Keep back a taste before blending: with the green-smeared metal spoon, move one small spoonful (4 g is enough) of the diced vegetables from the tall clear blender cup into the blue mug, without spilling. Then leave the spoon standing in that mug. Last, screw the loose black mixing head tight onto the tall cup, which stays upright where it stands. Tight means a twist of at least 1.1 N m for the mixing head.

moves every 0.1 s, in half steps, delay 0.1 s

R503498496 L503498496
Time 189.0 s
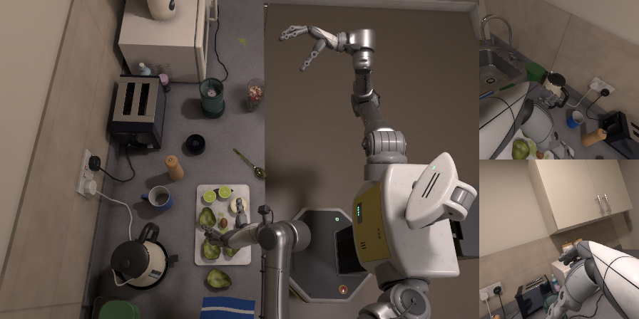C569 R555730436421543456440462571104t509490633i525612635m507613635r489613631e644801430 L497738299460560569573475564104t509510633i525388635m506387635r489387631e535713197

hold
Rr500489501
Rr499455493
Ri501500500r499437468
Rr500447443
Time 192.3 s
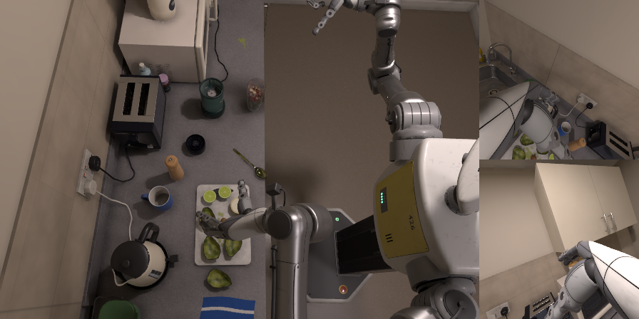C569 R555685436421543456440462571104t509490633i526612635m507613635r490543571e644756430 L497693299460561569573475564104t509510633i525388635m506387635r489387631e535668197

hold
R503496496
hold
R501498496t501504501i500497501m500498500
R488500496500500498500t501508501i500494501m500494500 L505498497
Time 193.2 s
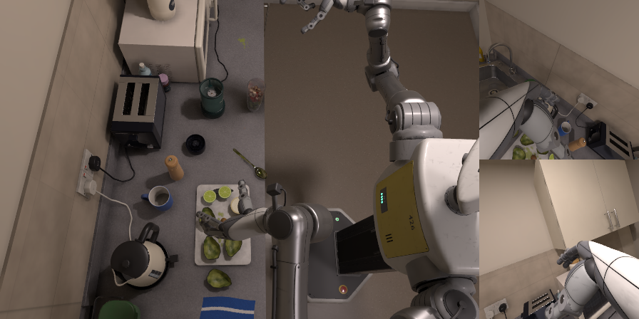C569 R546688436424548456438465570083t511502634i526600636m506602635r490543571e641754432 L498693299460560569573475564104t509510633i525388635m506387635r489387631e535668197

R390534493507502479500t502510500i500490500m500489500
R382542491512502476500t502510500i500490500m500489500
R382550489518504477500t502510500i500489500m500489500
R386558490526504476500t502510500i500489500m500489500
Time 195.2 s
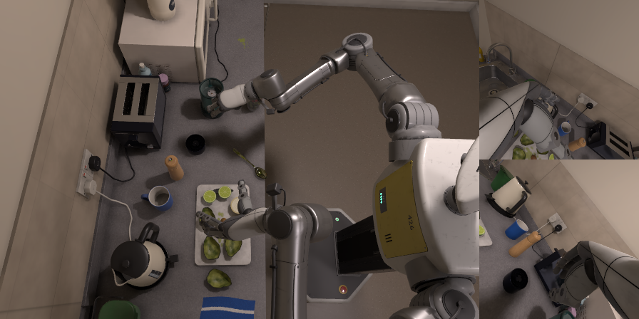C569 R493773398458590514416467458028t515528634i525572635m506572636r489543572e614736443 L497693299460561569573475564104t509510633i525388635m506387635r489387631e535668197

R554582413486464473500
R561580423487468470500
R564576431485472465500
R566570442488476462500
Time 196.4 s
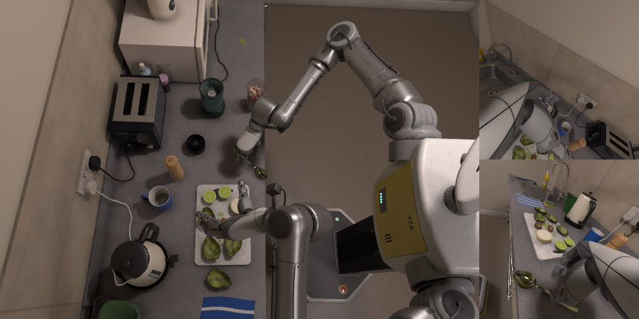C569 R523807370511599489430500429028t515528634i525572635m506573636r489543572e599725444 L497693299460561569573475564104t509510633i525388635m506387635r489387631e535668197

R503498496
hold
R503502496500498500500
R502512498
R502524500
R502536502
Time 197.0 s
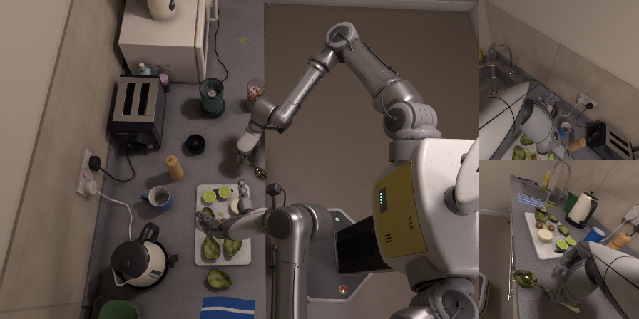C569 R523809370511599489431500428028t515528634i525572635m506573636r489543572e598725443 L497693299460561569573475564104t509510633i525388635m506387635r489387631e535668197

R502540502500500500500
R502540500
R502534498
R503528496e489512492
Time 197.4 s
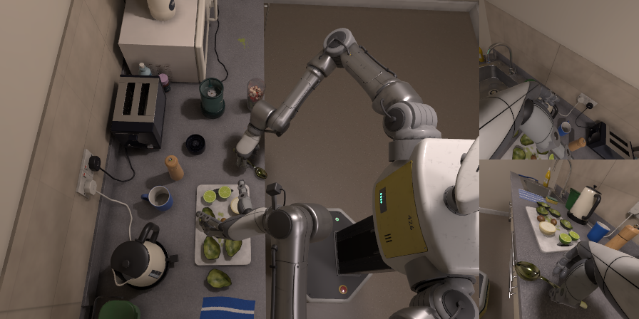C569 R522818371512599489431500428028t515528634i525572635m506573636r489543572e598730441 L497693299460561569573475564104t509510633i525388635m506387635r489387631e535668197

R502520498e489508492
R502512498e493506495
R502508498e497508495
R504506499e497508495
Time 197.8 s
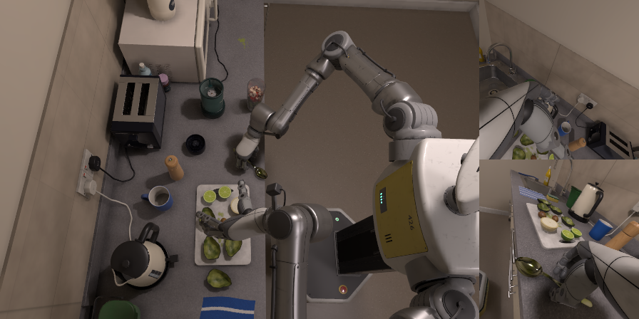C569 R522822371511599489431499428028t515528634i525572635m506571635r489543572e597732440 L497693299460560569573475564104t509510633i525388635m506387635r489387631e535668197

Re496504497
R504504499500500498500m501502501
hold
hold
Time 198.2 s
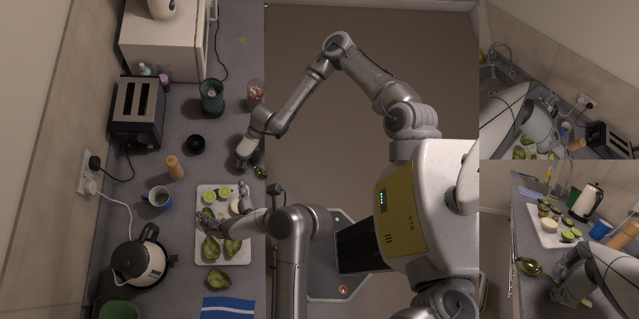C569 R522822371511599489431499428028t515528634i525572635m507571634r489543572e597732440 L497693299460561569573475564104t509510633i525388635m506387635r489387631e535668197

R504498499t501504500i500498500m500500501
R504494499t501505500i500496500m500497501
Ri500496500
Rt501507498i500497499m500497499r500500499
Rt502519494i499492498m499492497r500500497
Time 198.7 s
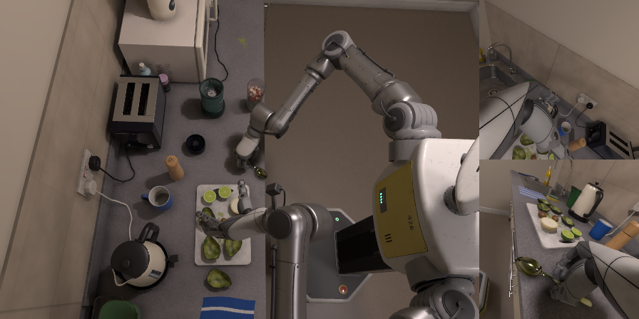C569 R522822371511599489431500428020t516533634i525569635m507569635r489543572e597732440 L497693299460561569573475564104t509510633i525388635m506387635r489387631e535668197

Rt500499500i500500501m500499500r501500500
Rt499500500i500500501m500499500r501500500
Rt499498501i500500499m500500501r500500497
R505496497t499495501i500501500m500502501r500500501
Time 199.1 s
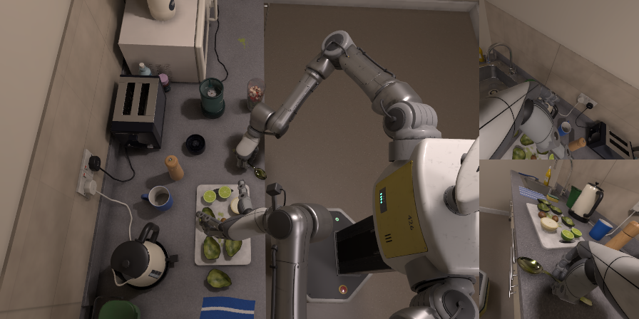C569 R522822371511599489431500428012t517539633i525567635m507566634r490543571e597732440 L497693299460561569573475564104t509510633i525388635m506387635r489387631e535668197

Rm500502501
R503496496
hold
hold
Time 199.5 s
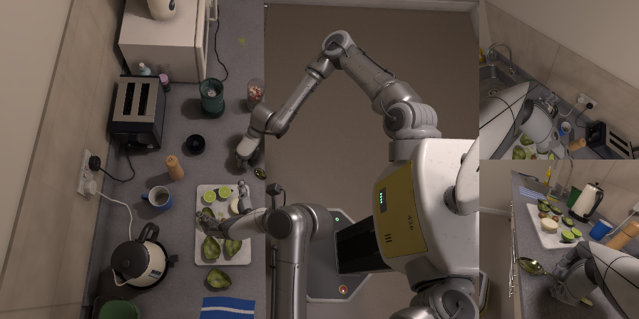C569 R523821371512599489431500428018t516534634i525568635m507568635r490543572e597732441 L497693299460561569573475564104t509510633i525388635m506387635r489387631e535668197

hold
Rt500502501i500496500m500497500
Rt501504501i500495500m500495500
Ri500495500m500495500
Rt501506500i500495500m500495500
Rt501506500i500495500m500495500
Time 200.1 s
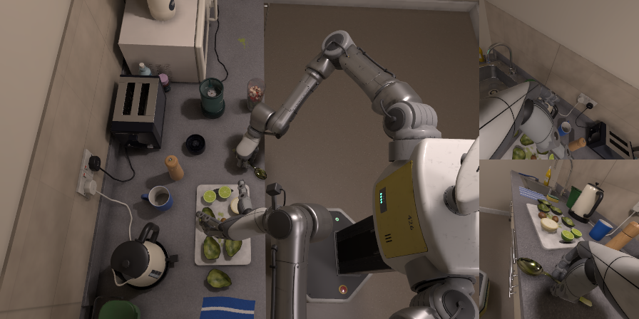C569 R523821370512599489431500428010t516537635i525563636m507563635r490543572e597732441 L497693299460561569573475564104t509510633i525388635m506387635r489387631e535668197

Rt501506500i500494500m500495500
Rt500502499i500497499m500499499
Rt501506497m500498498r500500498
Rr500500497
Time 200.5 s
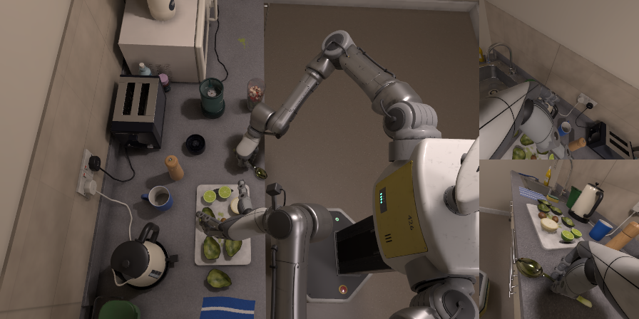C569 R523821370511599489431500428004t517539636i526559636m507560636r490543572e597732441 L497693299460561569573475564104t509510633i525388635m506387635r489387631e535668197

Rr500500497
R504498499500502500500t501505499r500500497
R504498499500508500500
R504498501500518500500r500501498
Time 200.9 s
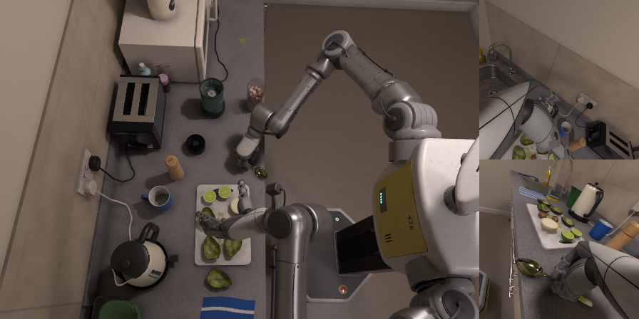C569 R523821371512599489430500428004t517540634i526560636m507561635r490543568e597732441 L497693299460561569573475564104t509510633i525388635m506387635r489387631e535668197

R505498505500530500500
R507498505500540500500
R509500506502546502500
R509500506502550502500
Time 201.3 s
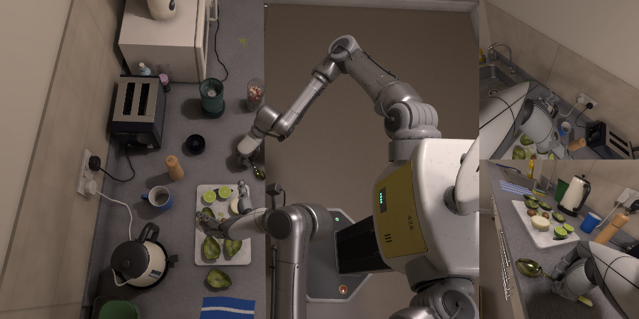C569 R523821372510599486417500444004t517540635i526560636m507561635r490544566e606738440 L497693299460561569573475564104t509510633i525388635m506387635r489387631e535668197

R507500507502552500500 L503498496
R507498505502554500500
R507500505502552502500
R508500503502552502500
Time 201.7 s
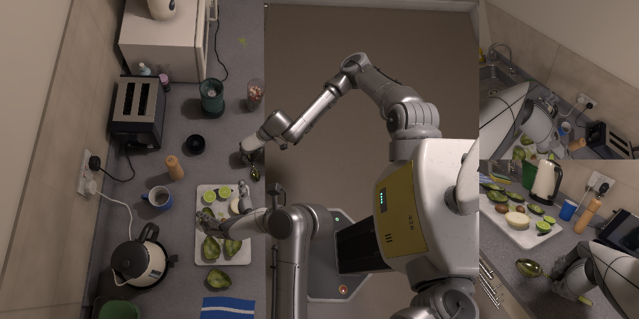C569 R524821373504599484402501478004t517540635i526560636m507561635r490544566e620754433 L497693299460560569573475564104t509510633i525388635m506387635r489387631e535668197

R508500501502554500500
R508498501502554500500
R508498499502552500500
R509500495502552500500
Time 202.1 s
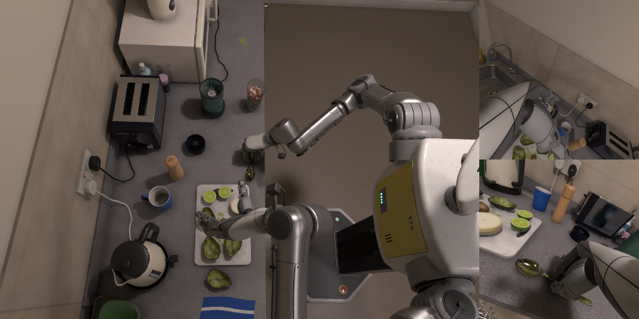C569 R525821374497599484401500517004t517540635i526560636m507561635r490544566e630768420 L497693299460561569573475564104t509510633i525388635m506387635r489387631e535668197

R507500495502552500500
R507500493502552500500
R507498491502552498500
R509500491502554498500e486542421
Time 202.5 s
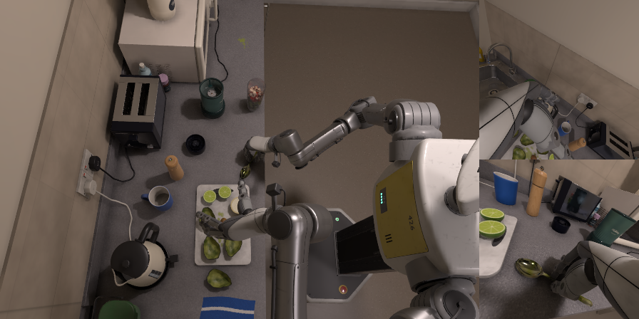C569 R526821374491599486415500553004t517540635i526560636m507561635r490544566e634780404 L497693299460561569573475564104t509510633i525388635m506387635r489387631e535668197

R510500489502554500500
R510500487502552500500
R510498487500552498500
R510498487500552498500e468524424
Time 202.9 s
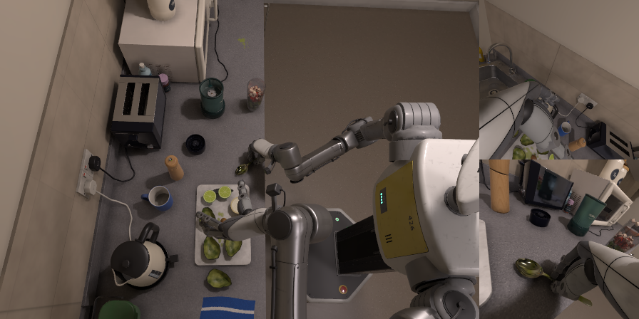C569 R528821373486599490442500581004t517540635i526560636m507561635r490544566e632788387 L497693299460561569573475564104t509510633i525388635m506387635r489387631e535668197

R512500486502552498500e467518428
R514500486502546498500
R516498488500540498500
R516498490500530498500
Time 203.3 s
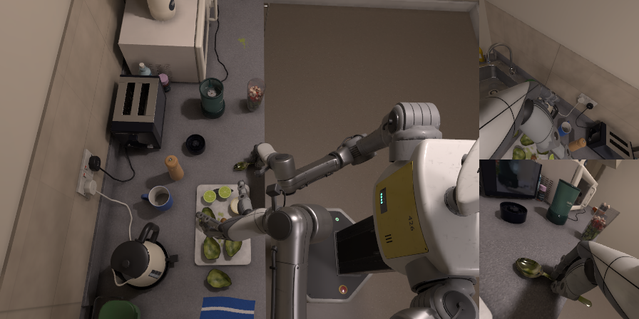C569 R530821371484599496476500597004t517540635i526560636m507561635r490544566e627792372 L497693299460560569573475564104t509510633i525388635m506387635r489387631e535668197

R515498492500520498500
R511500496502512500500
hold
hold
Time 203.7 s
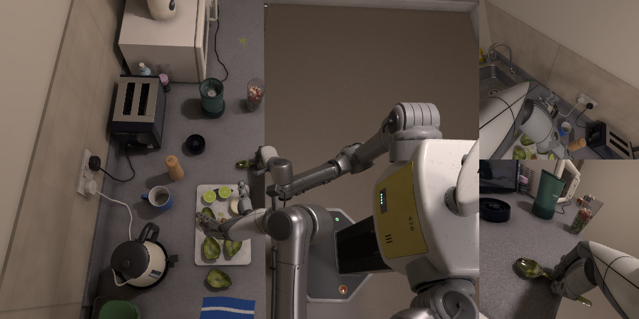C569 R533821370484599499492500600004t517540635i526560636m507561635r490544566e626793365 L497693299460560569573475564104t509510633i525388635m506387635r489387631e535668197

hold
hold
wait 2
R502498502
Ri499497499r500500499
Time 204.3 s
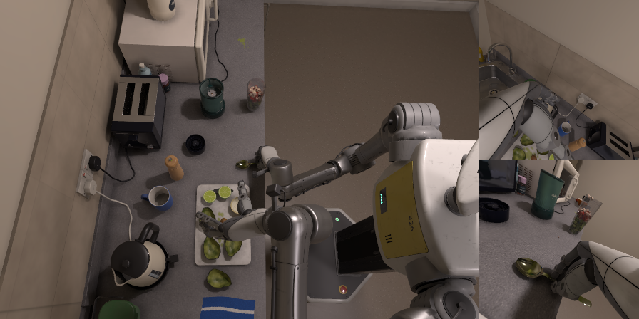C569 R533821370484599499493500600004t517540635i526560636m507561635r490544566e626793365 L497693299460560569573475564104t509510633i525388635m506387635r489387631e535668197

hold
hold
Rt501503500i500498500m500499500
Rt500501500i501500500m500500501r500500501
